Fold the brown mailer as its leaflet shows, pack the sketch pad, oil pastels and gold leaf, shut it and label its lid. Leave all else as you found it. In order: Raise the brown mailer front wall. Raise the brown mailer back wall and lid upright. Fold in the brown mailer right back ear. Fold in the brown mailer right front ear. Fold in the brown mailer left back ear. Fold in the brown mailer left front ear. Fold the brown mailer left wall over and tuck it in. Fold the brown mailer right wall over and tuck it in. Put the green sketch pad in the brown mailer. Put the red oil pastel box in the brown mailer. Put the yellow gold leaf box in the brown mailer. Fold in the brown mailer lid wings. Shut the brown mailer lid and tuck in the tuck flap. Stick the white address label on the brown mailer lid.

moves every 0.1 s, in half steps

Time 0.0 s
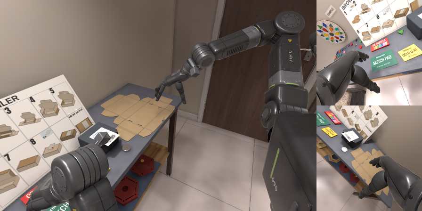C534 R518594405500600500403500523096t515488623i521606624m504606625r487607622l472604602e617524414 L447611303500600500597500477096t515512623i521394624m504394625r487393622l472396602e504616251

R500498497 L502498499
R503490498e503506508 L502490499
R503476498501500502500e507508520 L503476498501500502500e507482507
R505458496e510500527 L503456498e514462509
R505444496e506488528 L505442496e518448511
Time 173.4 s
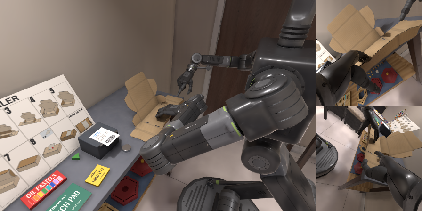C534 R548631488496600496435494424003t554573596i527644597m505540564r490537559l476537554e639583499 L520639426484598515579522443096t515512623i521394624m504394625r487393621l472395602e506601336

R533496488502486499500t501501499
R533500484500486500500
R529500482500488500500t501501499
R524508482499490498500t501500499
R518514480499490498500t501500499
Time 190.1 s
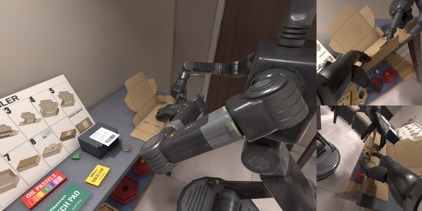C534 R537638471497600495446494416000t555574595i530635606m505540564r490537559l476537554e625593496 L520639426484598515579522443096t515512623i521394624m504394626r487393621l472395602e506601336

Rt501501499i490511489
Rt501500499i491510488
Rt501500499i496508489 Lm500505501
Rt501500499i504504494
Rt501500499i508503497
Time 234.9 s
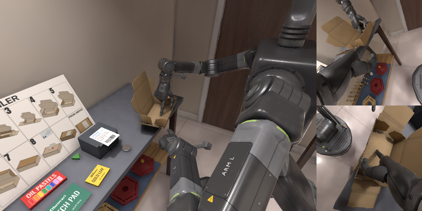C534 R519631459528585544455552427005t556575593i528648590m505540564r490537559l476537554e584589487 L520643377495597523522524405003t554427596i527357597m505460564r490462559l479463554e521577268

Rt500499501i500501498 L494494499503508500500t465552529i494561529m499467561r496464563l496478551
Rt498499502i500502497 L489490495504512499500t467547523i495554520m499463552r497461553l491460548
Ri500502496 L487486492507518500500t473529508i498530504m499476521l494465524
Ri499501498 L484482492509522499500t490512501i500513500m500489504r500488503l499482505
Rt499500501i499500501 L481482491509524499500t494505500m500495501l500491500
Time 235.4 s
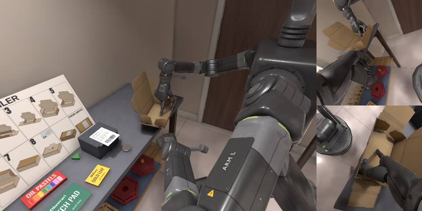C534 R520631460528585544455552428006t555574595i527650588m505540564r490537559l476537554e584589487 L518641376498596528512528405040t518480624i521422625m504429625r488426621l472428609e519571267

Ri499499502 L481482494509522499500i500503500r500498501
Ri499497505 L486486498507516500500
Ri499493510 L490490500504510499500
Rt501500500i499491512 L494494502504508499500
Rt501500499i500490513 L495494506504508499500e459450532
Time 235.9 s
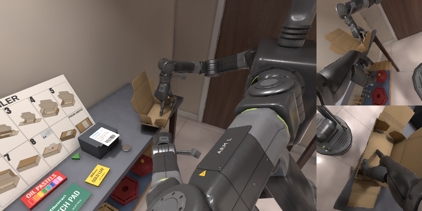C534 R520631459528585544455552427006t554574596i527649590m505540564r490537559l476537554e584589487 L514638375502594533500533406042t515482624i521424625m504425625r488424622l472422609e513561270

Rt501500499i500490513 L493494500504508499500
Rt501500499i500489513 L486490495503508500500e463438534
Rt501500499i500491510 L486492491501510502500e483460517
Rt501500499i499494508 L490492493503512500500e495482504
Re496494501 L492490496504512499500e497488502
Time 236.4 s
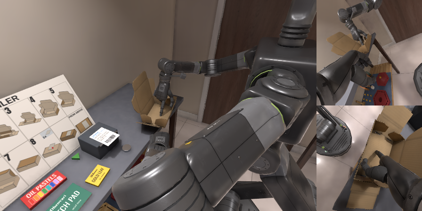C534 R519631459527586544455551427004t556574594i528646594m505540564r490537559l476537554e584589487 L512636374504593536492537407042t515482624i521424625m504425625r488424622l472422609e506550276

Rt501500499i498493508 L489490495504514499500e498492501
Rt501501499i498495506 L486484498506518498500
Ri498497504 L482486496507522500500
Ri498496504 L478484496509524499500
R504508505t498499502i499497504 L474484499509520499500e493496510
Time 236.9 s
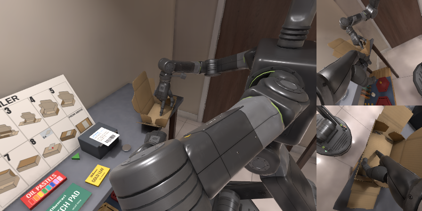C534 R519631459527586544455551427004t557575593i527647593m505540564r490537559l476537554e584589488 L508633373510591541479542412042t515482624i521424625m504425625r488424622l472422609e505547278

Ri499497504 L471484504510514497500
Ri499494507 L470484510512506496500e500516500
Rt498499501i499495506 L465484513513502498500
Rt499500501i499494507 L462482515512500496500e502526499
Ri499491510 L461482518512500496500
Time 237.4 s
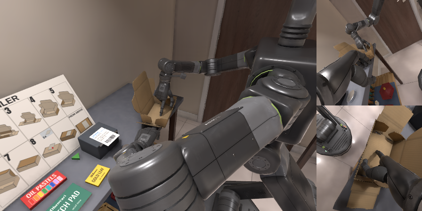C534 R519631459527586544455552427005t554574596i527647593m505540564r490537559l476537554e584588487 L501629375515586548475551418042t515482624i521424625m504425625r488424622l472422609e504550279

Ri499489512 L464486521510500497500e494524509
Rt501500499i499489512 L466490527509500499500
Ri499489512 L470494530e489520518
Rt501500499i499489512 L476496525
Rt501500499i499489511 L486498515
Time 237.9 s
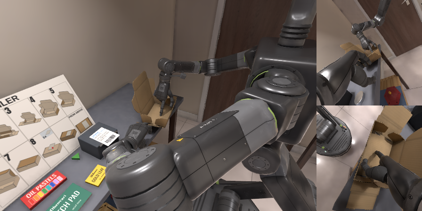C534 R519631459527586543455551427004t555574595i527645596m505540564r490537559l476537554e584588487 L493627380517583553475556421042t515482624i521424625m504425625r488424622l472422609e502555282

Ri499490510
Rt501501499i498491509 L500498503
Ri498491509
Rt501501499i498490510
Rt500499500
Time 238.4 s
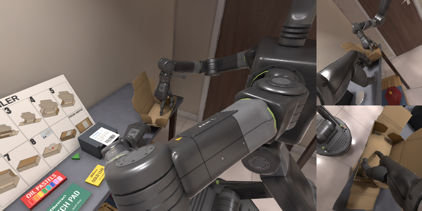C534 R519631459527586543455551427002t556575594i527644596m505540564r490537559l476537554e584588487 L492627381517583553475556421042t515482624i521424625m504425625r488424622l472422609e502555283

Rt498499502 L502496506
Ri498489511 L504496512
L507494517
Rt499500501 L508494519
L510494520
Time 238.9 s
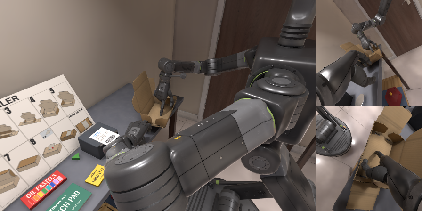C534 R519631459527586543455551427003t554574596i527644596m505540564r490537559l476537554e584588487 L493627383517583553476556421042t515482624i521424625m504425625r488424622l472422609e501555284

L508492521
Ri499489511 L508492521
Rt501500499 L508490521
L508488521
Rt501500499 L508488521
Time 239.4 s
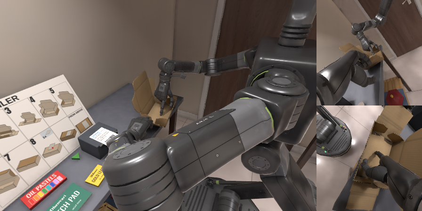C534 R519631459527586543455551427002t555574595i527643598m505540564r490537559l476537554e584588487 L494625388517583553475556421042t515482624i521424625m504425625r488424622l472422609e500555286

Rt501500499i499491509 L508486521
Rt501500499i499492507 L507486520
Rt501500499i499494506 L507486520m500498501
Ri499495505 L505488521
Rt501500499i500496505 L506490523
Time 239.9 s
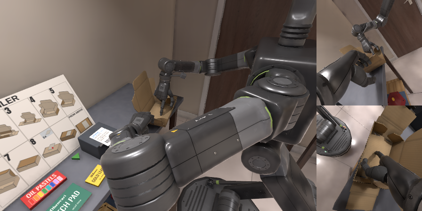C534 R519631459527586543455551427002t556574594i527643597m505540564r490537559l476537554e584588488 L495621392517583554476556421043t515482624i521424625m504424625r488424622l472422609e499553287

Rt501501499i500496504 L506490523
L508492521
Rt500500501 L508492521
Rt498499502 L508494521m499501500
Ri499495506 L506492523
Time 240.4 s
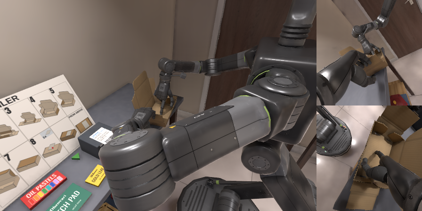C534 R519631459527586543455551427003t556574594i527644596m505540564r490537559l476537554e584588488 L497619396517583554475556421043t515482624i521424625m504423626r488424622l472422609e497553290

Rt498499502i499494507 L506494523
L505494524m500502500
Ri499494507 L506494523
Ri499493508 L506492523
Rt500500499 L506492523
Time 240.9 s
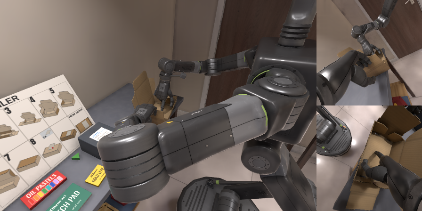C534 R519631459527586543455551427003t554574596i527644597m505540564r490537559l476537554e584588488 L498618401517583553476556421042t515482624i521424625m504425626r488424622l472422609e496553293

Rt501500499i498493507 L508490521
Ri499497503 L508490521m501500499
Rt501500499i499499501 L509490523m501499499
L510492525
Rt501501499i499499501 L508494524
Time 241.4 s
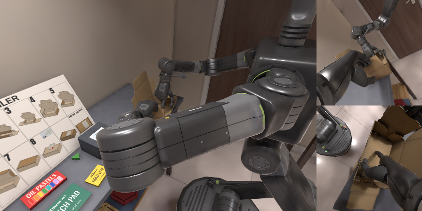C534 R519631460527586543455551427004t555574594i527645596m505540564r490537559l476537554e584588488 L500616406517583553475556421042t515482624i521424625m504426624r488424622l472422609e494552296

Ri499499501 L508496524m500498501
Rt501501499i499498502 L508498524
Rt501500499i499496504 L509502523
Rt500499500i498494506 L507504520m499499501
Rt498499502i498493508 L507506520
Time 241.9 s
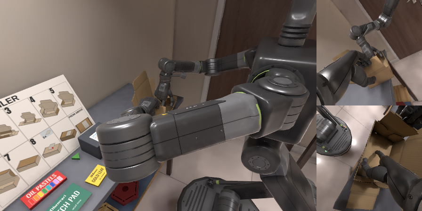C534 R519631460527586543455551427003t557574593i527645594m505540564r490537559l476537554e584588488 L502616412517583553475556421042t515482624i521425625m504425625r488424622l472422609e492553300

Ri498493509 L507508520
Ri499495507 L507510520m500499500
Rt498500501i499493508 L508514519
Rt499500501i499494507 L507516517
Ri500498502 L505518514
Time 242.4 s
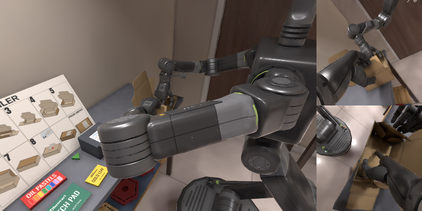C534 R519631459527586543455551427003t554574596i527644597m505540564r490537559l476537554e584588488 L503618416517583553476556421043t515482624i521425625m504424626r488424622l472422609e491556304

Ri500501498 L505520514m500501500
Rt501500500i501504494 L504522512
Rt501500499 L503522510
Rt501500499i501504494 L503522508497500500500
Rt501500499i501504494 L502518506496500501500
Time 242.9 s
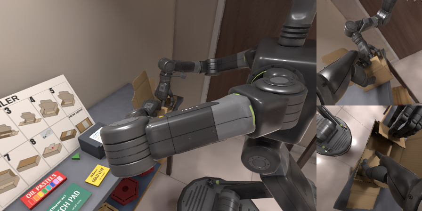C534 R520631460527586544455551427004t555574595i527646594m505540564r490537559l476537554e585588488 L504623418517583553475556421043t515482624i521424625m504424626r488424622l472422609e491560307

Rt501500499i501504494 L500514503m500502499
Ri500504494 L500508500
Rt501500499i500504494
Ri499504494
Rt501501499i499502497
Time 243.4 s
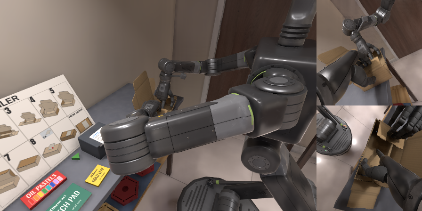C534 R520631460528585544455552428006t556574594i527651587m505540564r490537559l476537554e584588488 L504624419517584552475555420043t515482624i521424625m504424625r488424622l472422609e491560308

Rt501501499i499499502 Lm501502501
Rt500500501i499496506 L500502500498500501500t500495500i500505500m500504501r500504500l500505500
Rt498499502i499493510 L502504499494500502500
Ri499490513 L503506500490500503500t500497500i500501500m500501500
Ri500490513 L503508500486498505500t501487497i500507498m500505498
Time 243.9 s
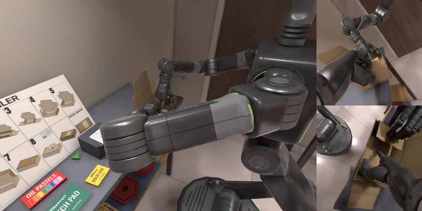C534 R519631459528585544455552427006t555574595i527649590m505540564r490537559l476537554e584588487 L504625419516585550475552419037t515478624i521427625m504425626r488428622l472426609e490559309

Rt499500501i500489513 L504508502485500506500t502478494i500512497m500508498
Ri501489513 L503510500486500505500t501485496i500509498m500507498r500504500l501504500
L502512503485500503500t501494499i500505500m500504500r500505500
Ri500489512 L504512505487500502500t500501500i499502500m500501500
Rt501500499i500491509 L502512506488500504500t500502501m500501500
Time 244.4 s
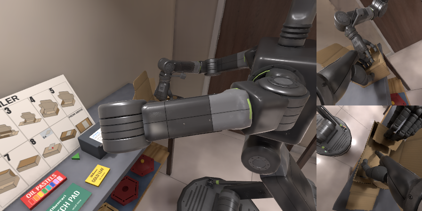C534 R519631459527586544455551427004t554574596i527645595m505540564r490537559l476537554e584588487 L504627418513590541474543414025t515471623i521431625m504429624r488432622l473430609e489552314

Ri500493507 L501514504490500503500i500501500
Rt501500499i499493507 L500514503t500499500
Rt501500499i499490510 L501508502496500501500r500499500
Ri498489511 Lt499500500i499500500m500499501
Rt501500499i499490511 Lt500502500
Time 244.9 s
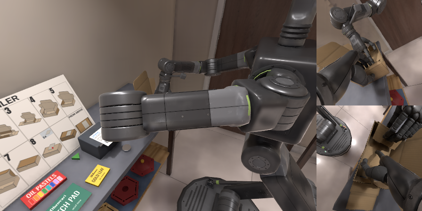C534 R519631459527586543455551427004t556574594i527645594m505540564r490537559l476537554e584588487 L504628419512592537473539412029t515473623i521430625m504429625r487431622l473430609e488550317

Ri499491510 Li500499500
Rt501501499i499493509 Lt500499500i501501500
Ri499492509 L501504502496500501500t500496500i500503500m500501500r500501500
Ri499490511 L502504499494500502500i500504500m500502500l500502500
Rt498499502 L502506499490500503500t500496499m500503499
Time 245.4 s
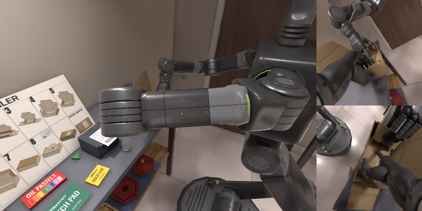C534 R519631459527586543455551427003t557575593i527645595m505540564r490537559l476537554e584588487 L504628419511593535473537411029t515473624i521430625m504429625r487431622l473431609e488549318

L502506499486500505500
Ri500490511 L501508502484500505500i500504499r500502500
Rt499500501 L502508499484500505500
Ri500491510 L500510497484500505500
Ri500492509 L499510496484498505500
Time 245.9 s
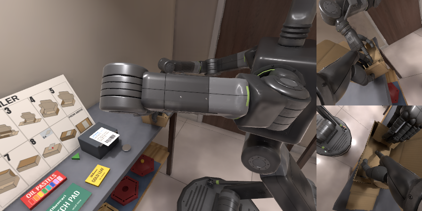C534 R519631459527586543455551427004t554574596i527645595m505540564r490537559l476537554e584588487 L504629419508597525471526408027t515472623i521431625m504429624r487432622l473432609e488540325

Ri500493507 L499512496485498503500
Rt501500499i500494506 L498512494488498504500r500502499
L498514494
Rt501500499i500490511 L498514494494500502500
Rt501500499 Lt500499500r500501500
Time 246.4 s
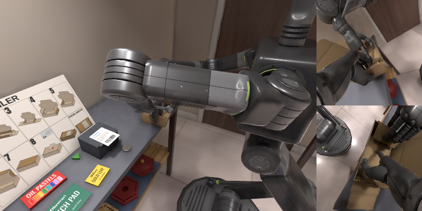C534 R519631459527586543455551427004t555574595i527646593m505540564r490537559l476537554e584588487 L504629419506598520471521407027t515472623i521430625m504429624r487432621l473432609e488535330

Rt501500499
Rt501500499i500489512
Ri500489512
Rt501500499 L500514493493498500500
Rt500501500i500489512 L500516493488498501500
Rt498500502 L500518493487500502500
